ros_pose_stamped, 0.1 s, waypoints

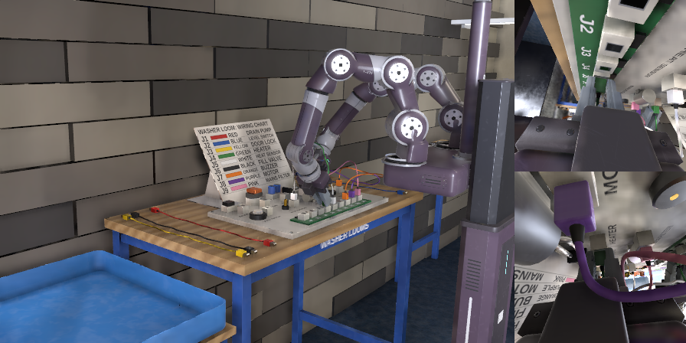R 487 79 42, 0 66 -75, -100 0 -1, 17. L 291 252 45, 1 -64 -77, 100 1 1, 17. Base. Camera -636 1673 479, 63 -75 -20, -76 -65 1
right_pose: {position: {x: 0.4868, y: 0.0786, z: 0.0421}, orientation: {x: -0.663, y: 0.659, z: 0.249, w: 0.252}}
right_gripper: {position: 0.0171}
left_pose: {position: {x: 0.2912, y: 0.2517, z: 0.0445}, orientation: {x: 0.664, y: 0.667, z: -0.236, w: 0.242}}
left_gripper: {position: 0.0171}
base: {forward: 0.0000, left: 0.0000, turn_left: 0.000}

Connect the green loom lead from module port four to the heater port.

right_pose: {position: {x: 0.4859, y: 0.0785, z: 0.0339}, orientation: {x: -0.662, y: 0.665, z: 0.243, w: 0.246}}
right_gripper: {position: 0.0000}
left_pose: {position: {x: 0.2913, y: 0.2518, z: 0.0383}, orientation: {x: 0.667, y: 0.667, z: -0.235, w: 0.233}}
left_gripper: {position: 0.0000}
base: {forward: -0.0001, left: -0.0003, turn_left: 0.001}
